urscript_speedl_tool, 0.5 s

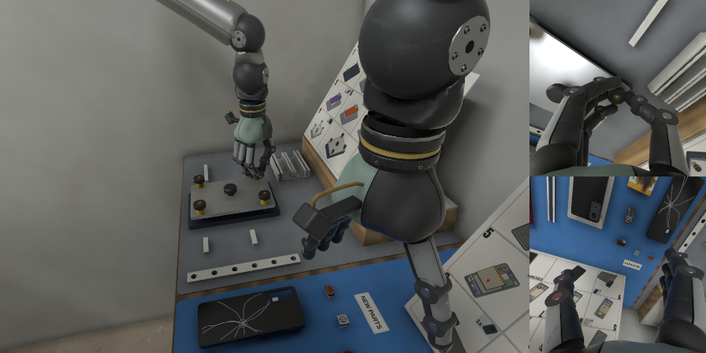R 100 271 225, 0 100 0, -57 0 82, 126, tips 0 -75 145, 23 74 147, 0 74 147, -23 74 147. L -39 400 684, 0 100 0, 74 0 67, 19, tips 0 18 143, 23 -4 142, 0 -19 147, -23 -6 142. Base. Camera 464, -3 53 85, 100 5 0

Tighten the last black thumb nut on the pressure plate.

speedl(in_tool([0.000, 0.000, 0.000, 0.00, 0.00, 0.00]), a=5) # right
rq_move(0) # right
set_thumb([0.000, 0.000, 0.000]) # right
set_index([0.000, 0.000, 0.000]) # right
set_middle([0.000, 0.000, 0.000]) # right
set_ring([0.000, 0.000, 0.000]) # right
speedl(in_tool([0.001, -0.001, 0.001, 0.00, 0.00, 1.68]), a=5) # left
rq_move(246) # left
set_thumb([0.000, 0.000, 0.000]) # left
set_index([0.000, 0.000, 0.000]) # left
set_middle([0.000, 0.000, 0.000]) # left
set_ring([0.000, 0.000, 0.000]) # left
set_base([0.000, 0.000, 0.000])
